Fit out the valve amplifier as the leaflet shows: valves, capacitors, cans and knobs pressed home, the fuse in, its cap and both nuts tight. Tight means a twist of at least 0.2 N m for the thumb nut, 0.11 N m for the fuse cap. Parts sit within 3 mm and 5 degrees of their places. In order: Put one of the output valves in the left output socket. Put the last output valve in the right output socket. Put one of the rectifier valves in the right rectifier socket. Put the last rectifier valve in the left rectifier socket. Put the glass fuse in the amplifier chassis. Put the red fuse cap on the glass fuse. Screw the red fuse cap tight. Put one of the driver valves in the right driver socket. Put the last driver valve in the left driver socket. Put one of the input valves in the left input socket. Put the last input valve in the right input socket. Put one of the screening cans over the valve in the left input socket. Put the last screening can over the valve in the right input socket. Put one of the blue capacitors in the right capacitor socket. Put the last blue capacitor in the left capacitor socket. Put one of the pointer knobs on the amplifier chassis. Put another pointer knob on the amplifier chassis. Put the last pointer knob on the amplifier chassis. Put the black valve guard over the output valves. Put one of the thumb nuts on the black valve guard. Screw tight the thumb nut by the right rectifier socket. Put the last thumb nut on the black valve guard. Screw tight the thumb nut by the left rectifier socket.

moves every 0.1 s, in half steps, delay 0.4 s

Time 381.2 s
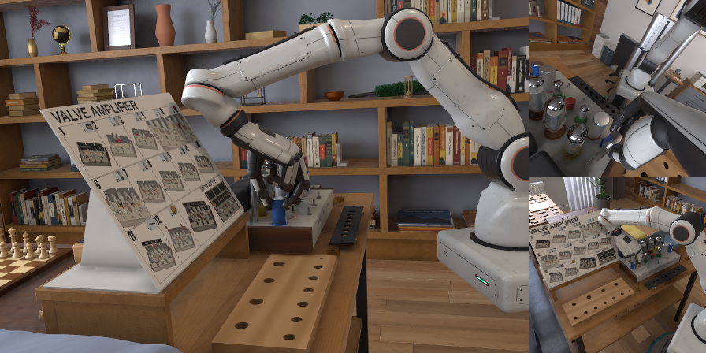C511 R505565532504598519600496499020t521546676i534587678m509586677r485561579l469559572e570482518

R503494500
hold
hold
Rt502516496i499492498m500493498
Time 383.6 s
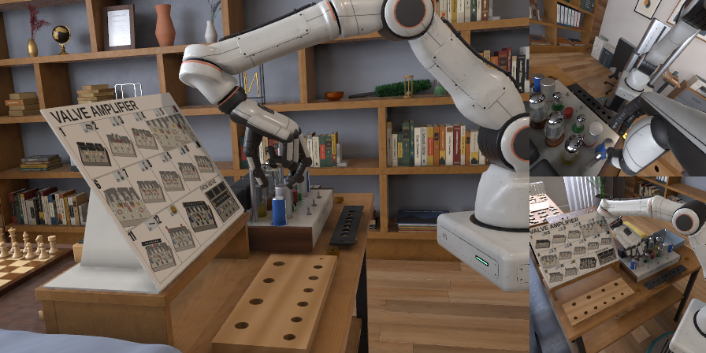C511 R505552532504598519600496499037t521537676i534595678m509595678r486557594l469556584e571470518

R503460500e499460499
R501460501e499460499
R501460501e499460499
R501456501e500460500
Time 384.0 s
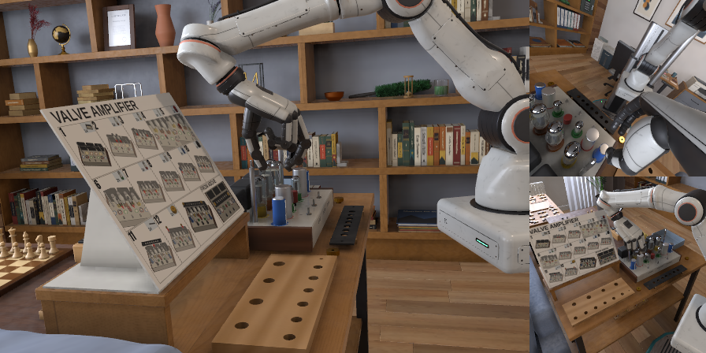C511 R505543532504598519600496499037t521537676i534595678m509595678r486557594l469555585e571461518

R501460501e500460500
R501470501e497460500
R503484500
hold
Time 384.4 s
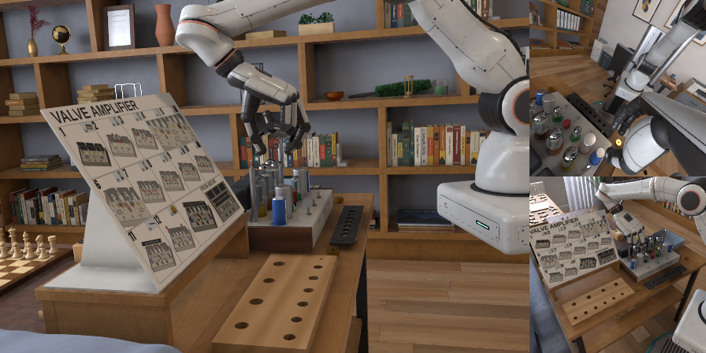C511 R505535532504598519600496499037t521537676i534595678m509595678r486557594l469555585e571452518

R503498500
hold
hold
hold
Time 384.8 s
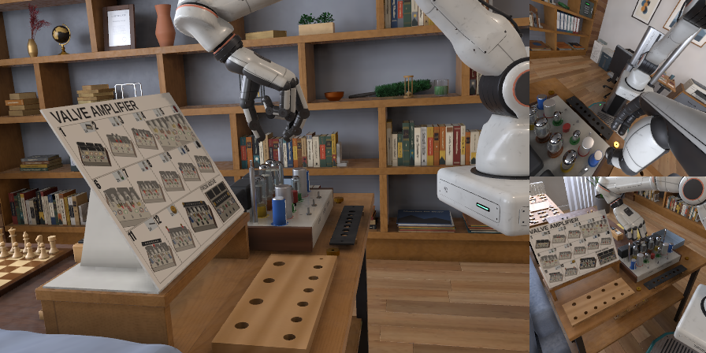C511 R505527532504598519600496499037t521537676i534595678m509595678r486557594l469555585e570444518

R500498506500492500500
R496498510499484501500
R494498516497476500500
R491498519497470500500
R490498520497466500500
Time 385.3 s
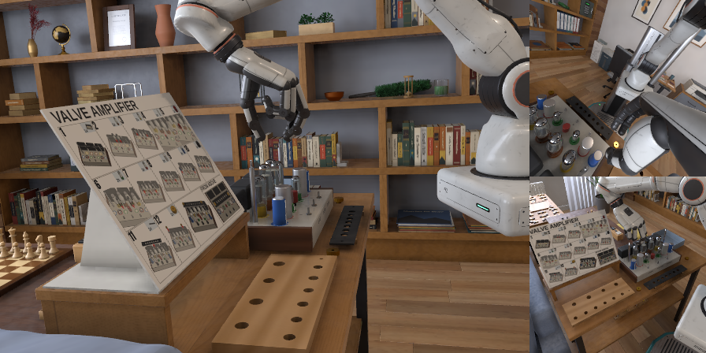C511 R505527532504598519600496499037t521537676i534595678m509595678r486557594l469555585e571444518

R490498520496466499500
R491500522496466499500
R490500523497466500500
R487498523497466500500t501503500i500498500m500498500r500500499l501500499
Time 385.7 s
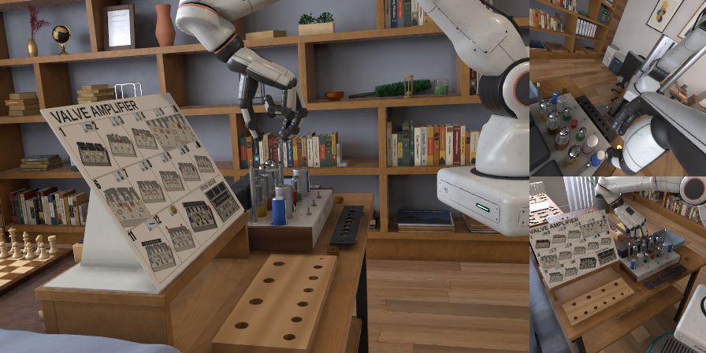C511 R503528535502598518599496513037t521537676i534595678m509595678r486557594l469555585e572444517

R484498523496468499500t500501500i500499500m500499500r500499500l501500500
R483498525496468499500t500503500i500498500m500499500r500500499l500500499
R480498528499466499500t500499500i500501500m500501500r500500501l500500501
R477498531499466499500i500501500
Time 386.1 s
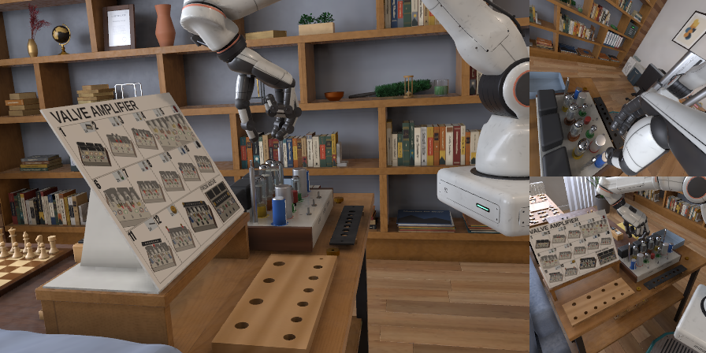C511 R500528540498599514592496539037t521537676i534595678m509595678r486557594l469555585e574442517

R475500534497466497500i500501500
R471500535496468499500
R466500540496468499500
R464500540497466497500
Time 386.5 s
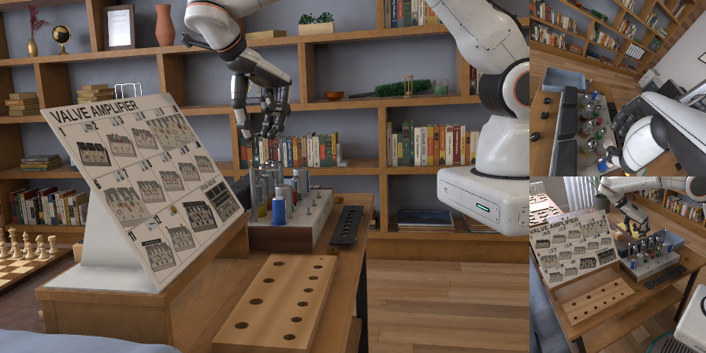C511 R494528546496599510577497564033t521540676i534594678m509594678r486557593l470555584e575441518

R462500541497466497500l500500499
R462500541499466499500
R464500543499466499500
R464500543497466497500
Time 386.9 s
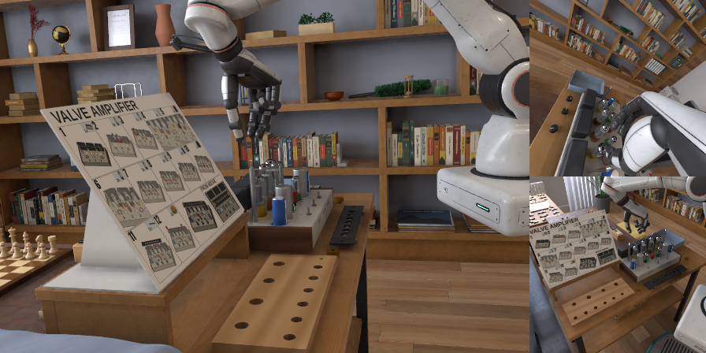C511 R487529554497600505558498581035t521538676i534595678m509595678r486557594l470555585e574441520

R464502540499468499500
R461500540499468499500
R462502539500466497500
R462508541500466497500
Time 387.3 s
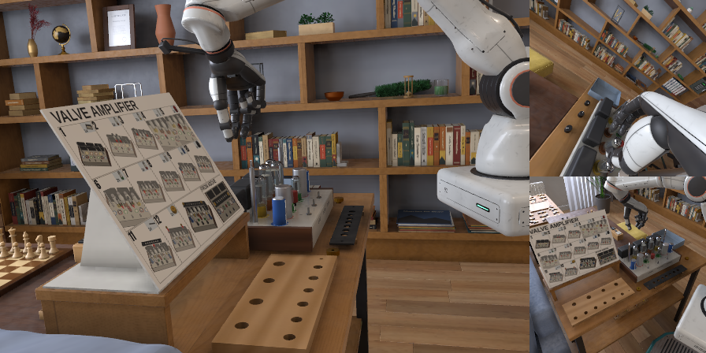C511 R478529562500600502534498594035t521538676i534595678m509595678r486557594l470555584e572443523

R464514540499466499500
R464524537499468499500
R465532536501468499500
R469554531501470499500
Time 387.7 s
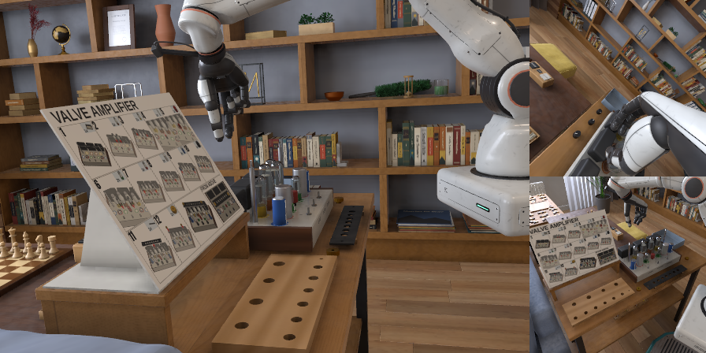C511 R469530571504600500509499600035t521538676i534595678m509595678r486557594l470555584e569446526

R476574527500472500500
R487588515501480501500
R496594504500490503500
R500594500500494503500
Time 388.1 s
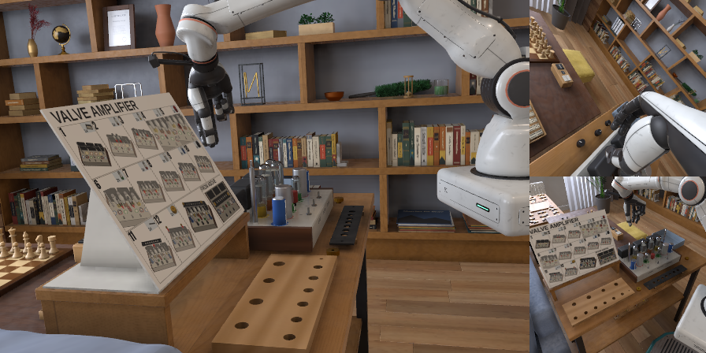C511 R460536579508600501483500599035t521538676i534595678m509595678r486557594l470555584e566450530

R501594501502494504500
R501584499502496504500
R501574499500496503500
R504556498
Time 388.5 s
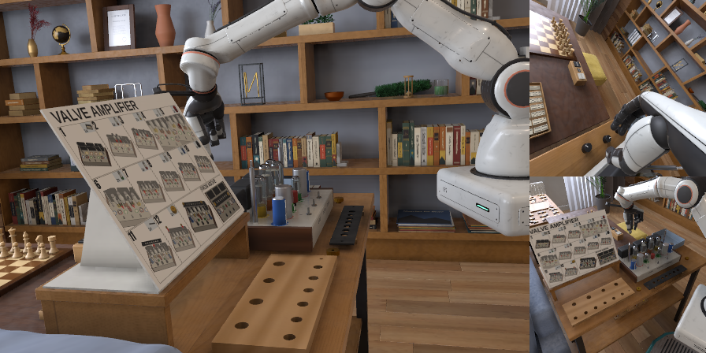C511 R456555582510599502468501595035t521538676i534595678m509595678r486557594l470555584e561455532

R506538500
R503516500500500503500
hold
hold
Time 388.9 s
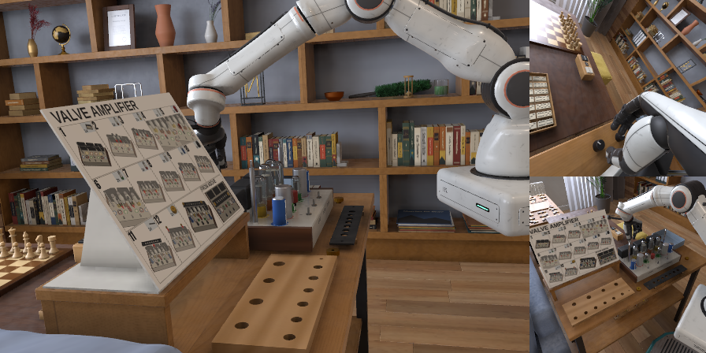C511 R456574582509600503463500593035t521538676i534595678m509595678r486557594l470555584e557461533

R503496500500500500500
hold
R501498499
hold
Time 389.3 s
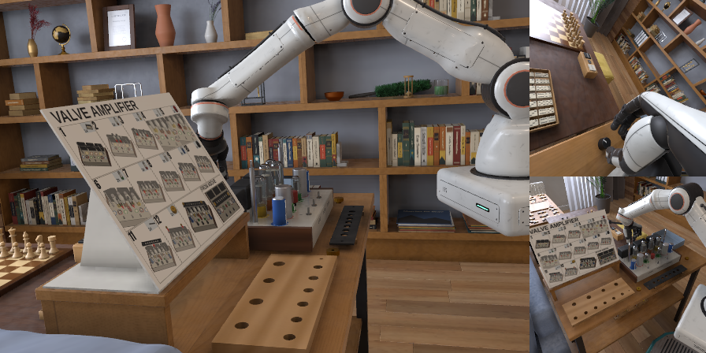C511 R456579582508600503463500593035t521538676i534595678m509595678r486557594l470555584e556463534

hold
R503504500501500501500
R504512498503500503500
R506520497504500504500
R504524498503500506500
R504528498
R503528500
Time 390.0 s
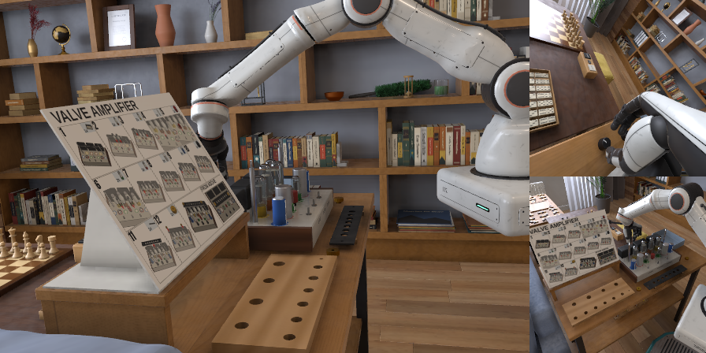C511 R456579582508600503463500593035t521538676i534595678m509595678r486557594l470555584e556463534

R501520499
R501512499
hold
hold
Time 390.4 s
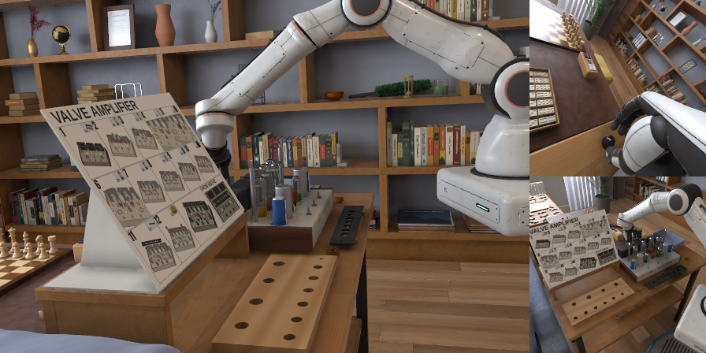C511 R456585582505600505463497593035t521538676i534595678m509595678r486557594l470555584e555464533

hold
Rt500504500i500495500m500495500
hold
Ri500495500m500495500
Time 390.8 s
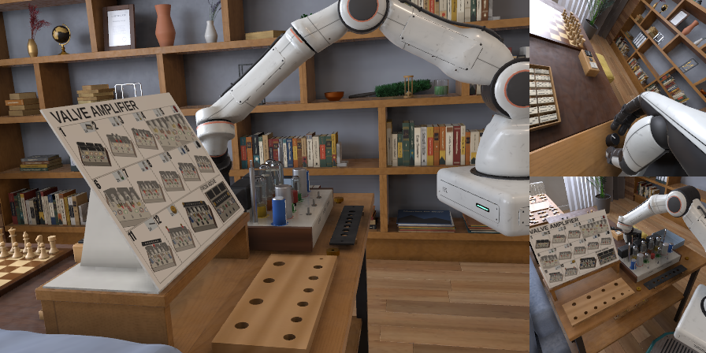C511 R456588582505600505463497593035t521538676i534595678m509595678r486557594l470555584e554466534

Rt500503500i500495500m500495500
Ri500495500m500495500
Rt500503500i500495500m500495500
Rt500500501i500498500m500495500
Rt500499500i500500499m500499500
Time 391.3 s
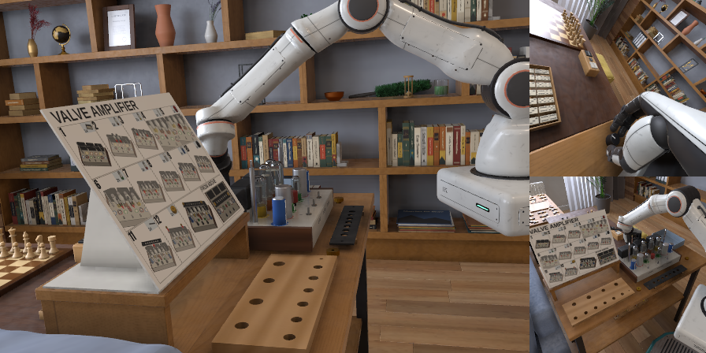C511 R456588582505600505463497593027t521542676i534590678m509590678r486557594l470555584e554466533

Rt501510497i499495498m500496498r500500498l501501499
Rt502522493i498490497m500492496r500500496l501501496
Ri498489497r500500496
Rm499492496r500500496l501501496
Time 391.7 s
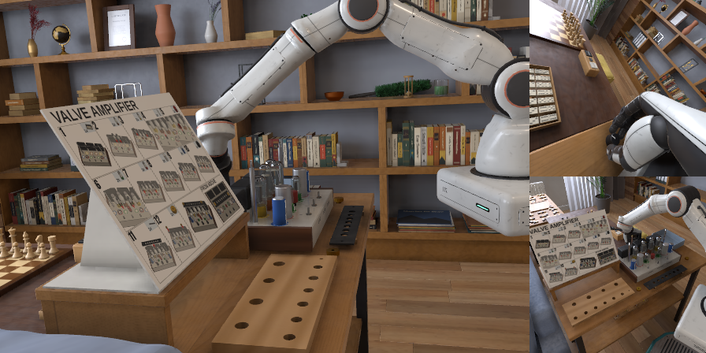C511 R456588582505600505463497593021t521543677i534585678m509584678r486557594l470555584e554466534

Rm499491496r500500496l501501497
R503496500t502520494i498489496r500500496l501501497
R503492500r500501496l500500497
R501486501t502521494i498488496r500501496l500500497
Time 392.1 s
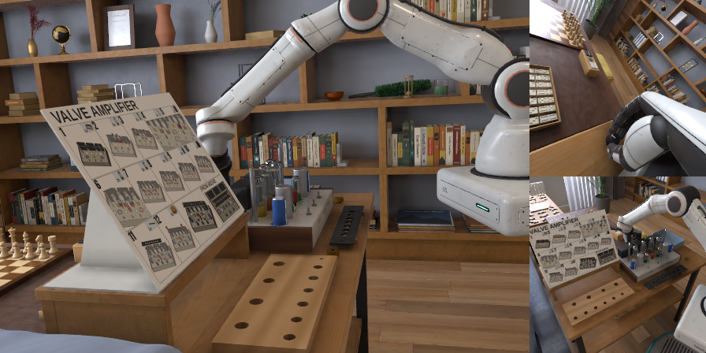C511 R456588582505600505463497593017t522545676i534585678m509584678r486557591l470556582e554466533

R500484500m500491496r500501496l500501497
R501474499t502522493r500501496l500501497
R501460499t502523493
R501438501500502500500i497487496m499490496r499502498l500501498
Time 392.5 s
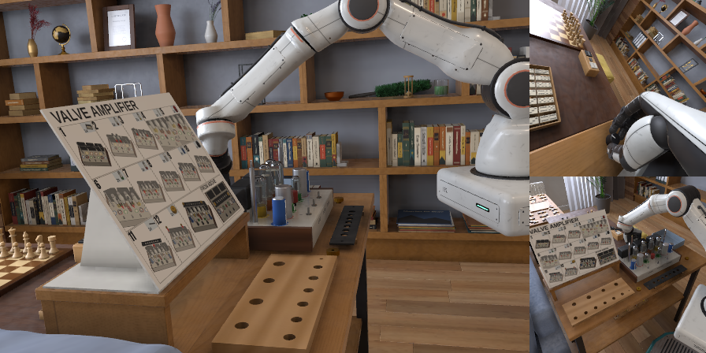C511 R457588582505600505463497593017t521545676i534584678m508583677r486557586l470557577e554465533

R501416501
R501402501500502500500t502524492i497486495m500489495r499502499l500501499
R503398500t503526491i497485495m500489495r500502499
R501400499500504497500i497484494
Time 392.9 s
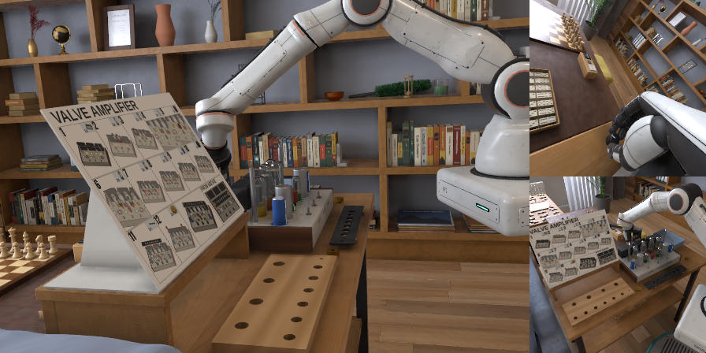C511 R456582582505600505463497593016t521546676i534584678m509583677r486558581l470558573e556462533

R503398497t503527491
R517404491500506500500
R537410483500512500500
R557432470499516499500
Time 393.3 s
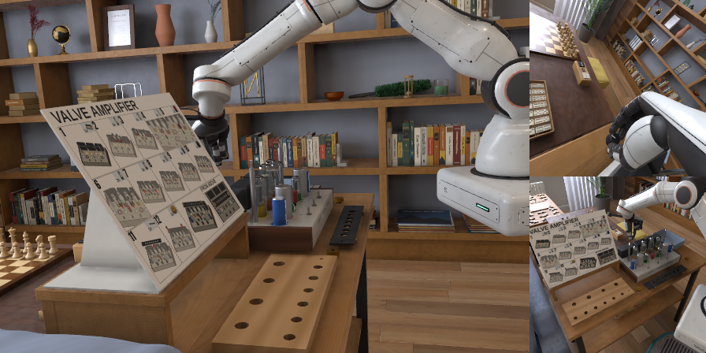C511 R456563582505600506464496593016t521546676i534584678m509583677r486560580l469560572e562454532

R573458458500520497500
R586480453500522497500
R590490452500522497500
R590498452500524497500
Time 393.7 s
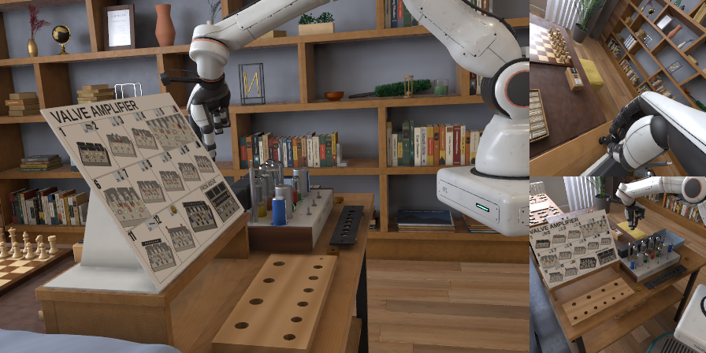C511 R460542580505600505470496595016t521546676i534584678m509583677r486561580l469560572e569446530

R590502452498524496500
R588502453498524496500
R587500452498524496500
R590502452500524497500
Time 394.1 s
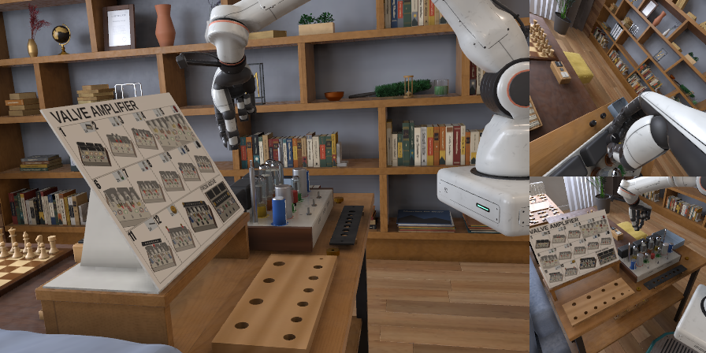C511 R478535571505600505485496599016t521546676i534584678m509583677r486561580l469560572e581437525

R588506453500522497500
R583522456498522496500
R572544463498520496500
R552570472498514496500
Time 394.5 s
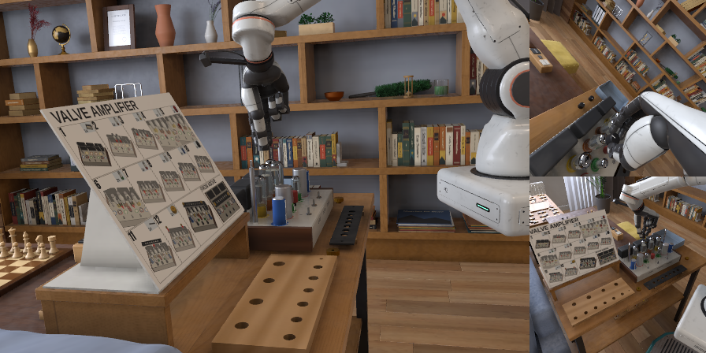C511 R497536560506600503503497600016t521546676i534584678m509583677r486561580l469560572e592430521

R530588484
R514592494
R506580497499502499500
R503562500
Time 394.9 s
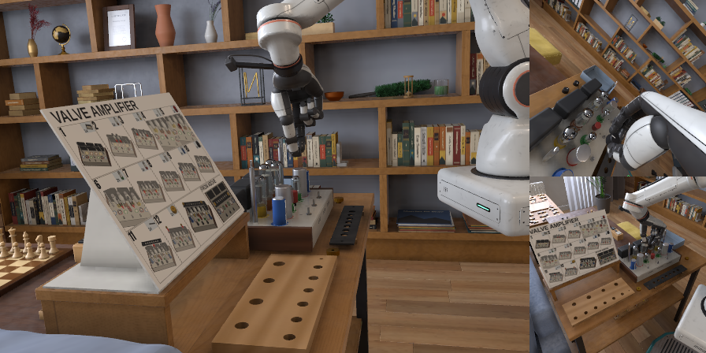C511 R515541551506600502519496598016t521546676i534584678m509583677r486561580l469560572e600427518

R501546501
R503528500
R503510500
hold
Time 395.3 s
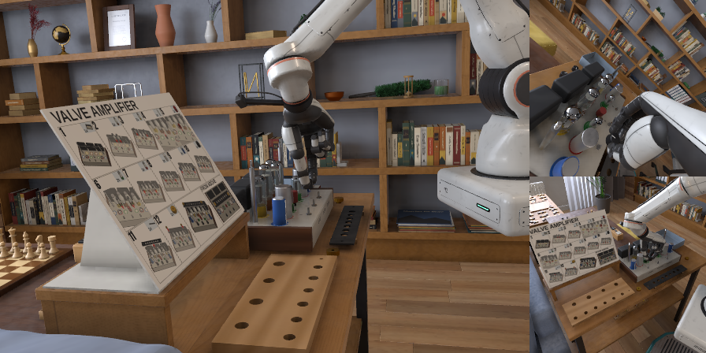C511 R519560549508600502522496597016t521546676i534584678m508583677r486561580l469560572e592431518

hold
hold
R501504499500496500500
R501510496500494500500
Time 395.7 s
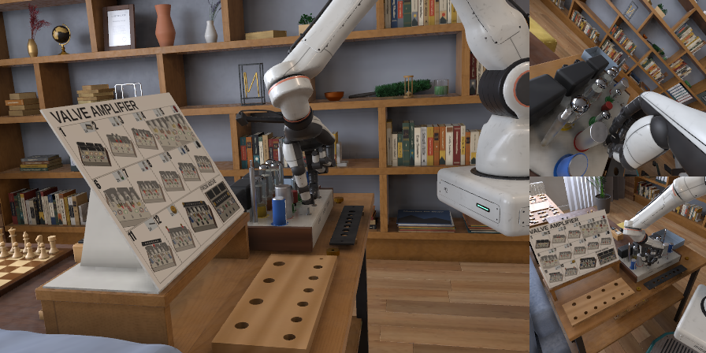C511 R519567549508600502523497597016t521547676i534584678m508583677r486561580l469560572e588433518

R501512496499496501500
R501508501
R503504503500498500500
R501502501
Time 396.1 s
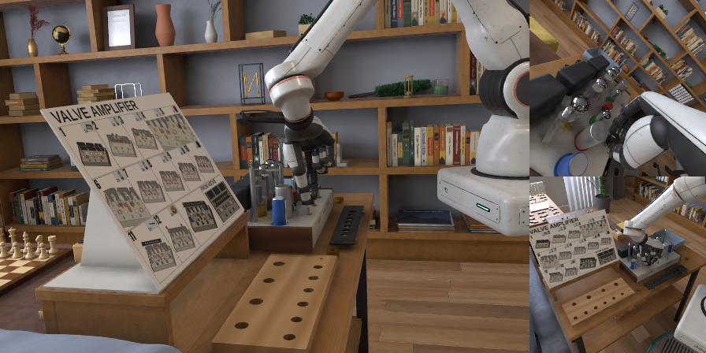C511 R519568548508600502521497598016t521547676i534584678m508583677r486561580l469560572e588433517

R501502499
R503504500
hold
hold
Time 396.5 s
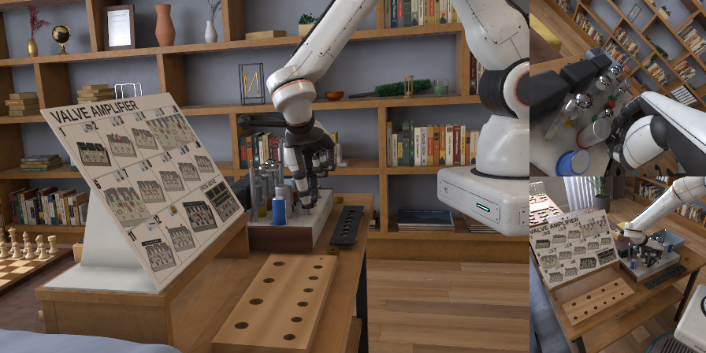C511 R519569548507600501519497598016t521547676i534584678m508583677r486561580l469560572e587433517

R501502501
R501504501
R501506501
R503508500
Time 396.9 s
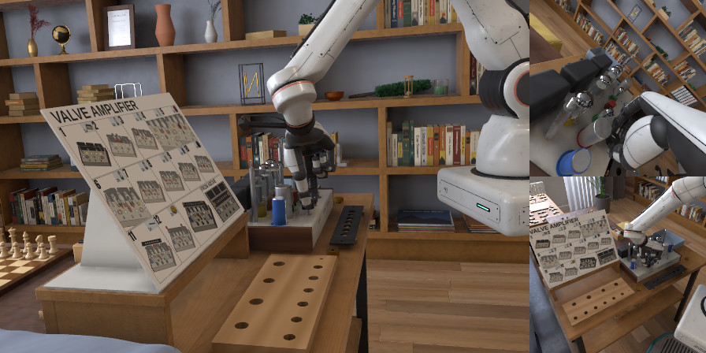C511 R519570548507600502519497598016t521546676i534584678m508583677r486561580l469560572e587433517

R503510500
hold
R503510500
hold
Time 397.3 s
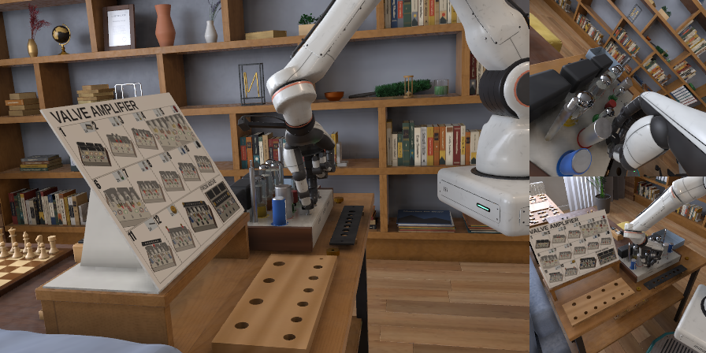C511 R519570548507600502519497598016t521546676i534584678m508583677r486561580l469560572e587433517

hold
R503508500
R504504501
R504500501500502500500
R504498501500504500500
R503498500
R503498500500502500500
R503500500
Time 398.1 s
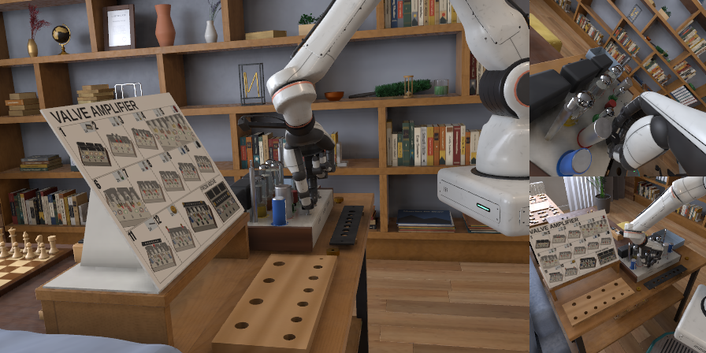C511 R519570548507600502519497598016t521546676i534584678m508583677r486561580l469560572e587433517

R501502501i497483494m500490496
R501502501
R501502501
R501502499
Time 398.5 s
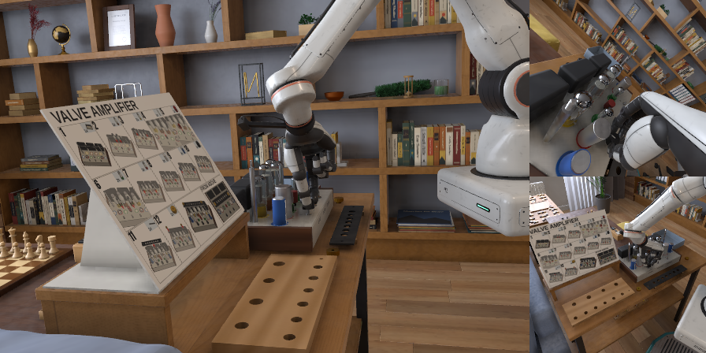C511 R519570548507600502521497598016t521546676i534584678m508583677r486561580l469560572e587433517

R500502500
R501502501
R501502501
hold
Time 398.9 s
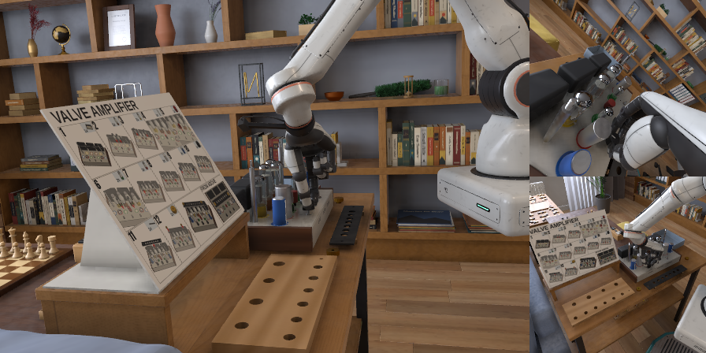C511 R519570548507600502521497598016t521546676i534584678m509583677r486561580l469560572e586433517

hold
hold
R501502499500502500500
R500506500
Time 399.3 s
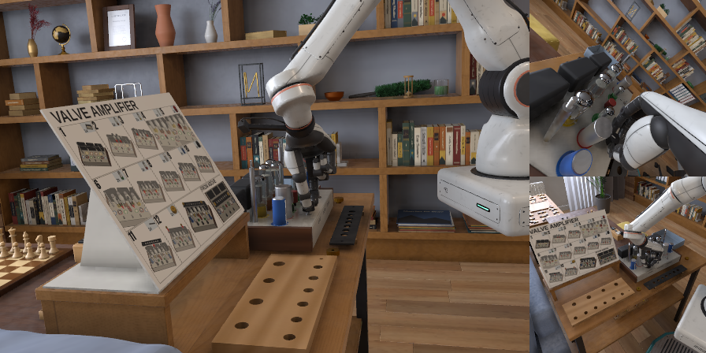C511 R519571548508600502521497598016t521547676i534584678m509583678r486561580l469560572e586434517

R500508500500502500500
R500506500
R500506500
R500508500
R500510500
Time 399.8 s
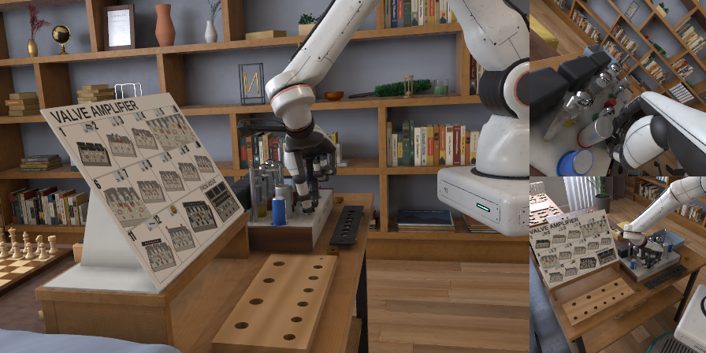C511 R519572548508600502522497597016t521547676i534584678m509583678r486561580l469560572e585434517

R500512500
R500514500
R500516500i497486495m499488494
hold
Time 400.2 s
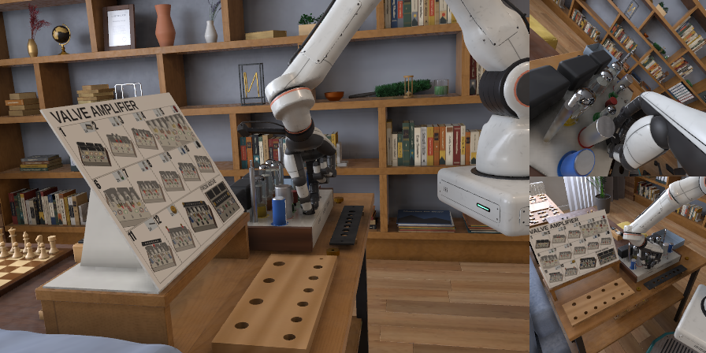C511 R520573548508600502523497597016t520547676i534584678m509583678r486561580l469560572e584435517

hold
hold
R501518499
hold
R501520499
R500522500
hold
R501522499
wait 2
R501516499
R501510499
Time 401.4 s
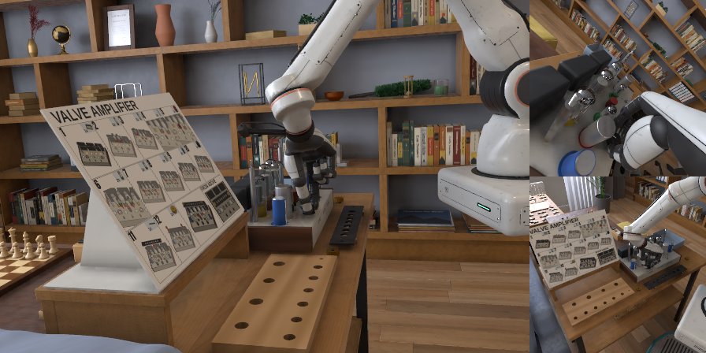C511 R519573548507600502523497597016t520547676i534584678m508583677r486561580l469560572e583435517

R500506500
R501502501
R503498500
R501498499
R500496500
hold
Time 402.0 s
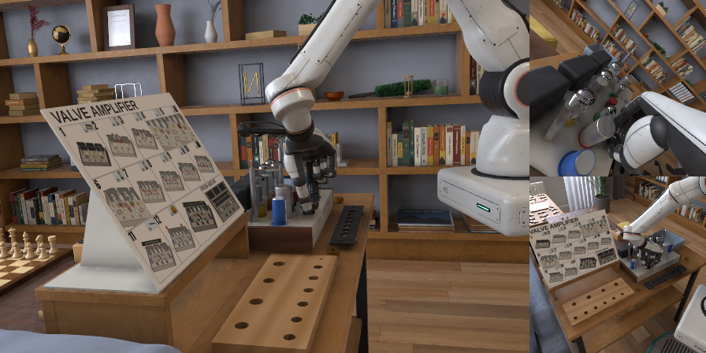C511 R519573548508600502523497597016t520547676i534584678m508583677r486561580l469560572e584435517

R500494500
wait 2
R501496501t503520493i498489496m500491496
R501498501t501507498i499496499m500497499
Rt500499500i500501500m500501500
R500498500t500499500i500501500m500501500
Rt500499500i500502500m500502500
Rt500498500i500502500m500502500
Rt501495500i500507500m500506500r500499502l500499502
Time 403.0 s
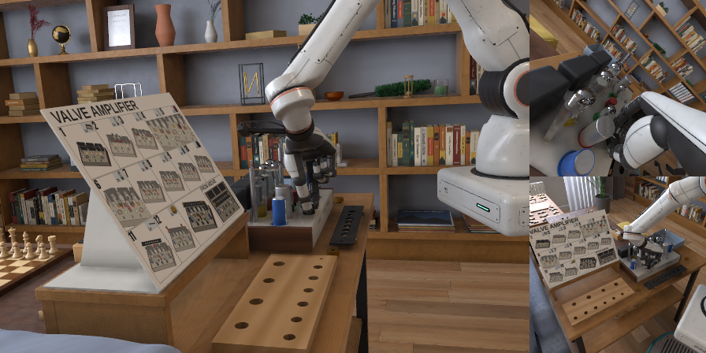C511 R519573548508600502523497597016t520546676i534585678m508583677r486561580l469560572e584435517

Rt501494500m500508499r500500505
Rt501497500m501506500r500498505l501497507
R503496500r500497509l501498504
R503478500l501498507
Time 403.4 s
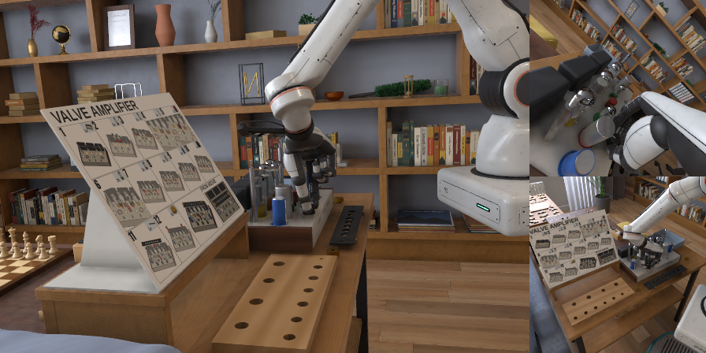C511 R519573548508600502523497597021t520544676i534587678m508586678r486561580l469560572e584435517

R503454500r499501505l501499506
R501426501499496501500r500500503l501499505
R503408503500492503500t500499500r500500503
R505400507501486501500l500500501
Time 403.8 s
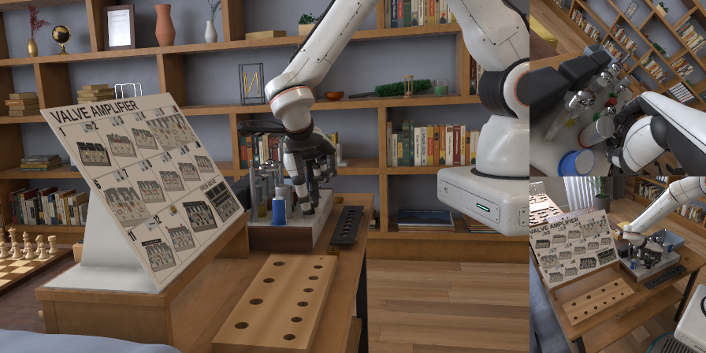C511 R519572548508600502523497597033t521539676i534594678m509594678r486558588l469556578e584434517

R503404511501478501500r500499501
R495418520500470503500
R489436527500466503500i500501499m500501500
R483454533500466503500
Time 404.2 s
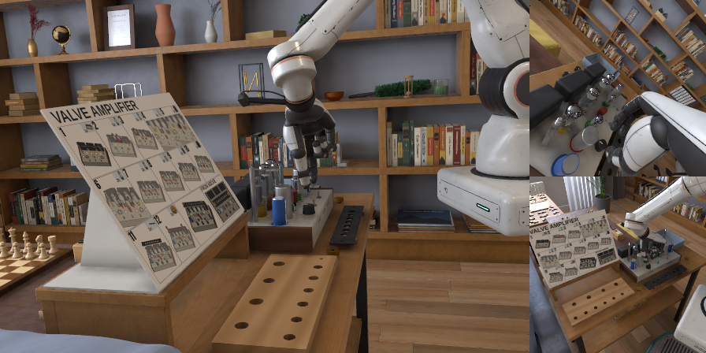C511 R519555548506600502518497598033t521539676i534594678m509594678r486558593l470555584e595429518

R479470538502466504500
R476480538502464504500
R475486539502464504500
R474492541499466504500
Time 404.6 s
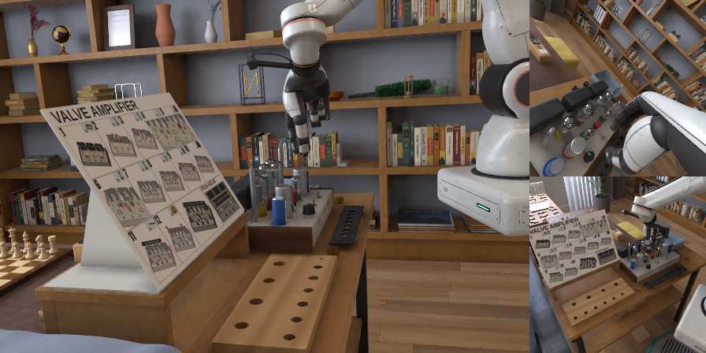C511 R517538553503600503495497600034t521539676i534594678m509594678r486557594l470555584e611424519

R472496542499466504500
R472498542500464506500
R472498542500464506500
R472498542499464504500
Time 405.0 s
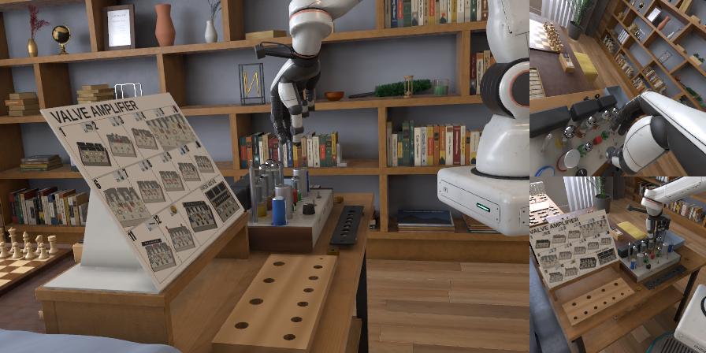C511 R512535560501600503471497596035t521539676i534594677m509595678r486557594l470555584e617423520

R472498542497466506500
R472498542497466506500
R472496542497466506500
R475498539499468504500
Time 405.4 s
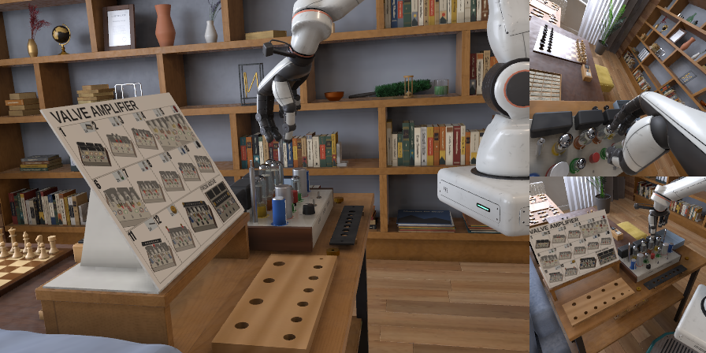C511 R505534568499600502446498584035t521539676i534595677m509595678r486557594l470555584e618423522

R476496538499470504500
R478496536499472504500
R479496535499474504500
R479498532499474504500
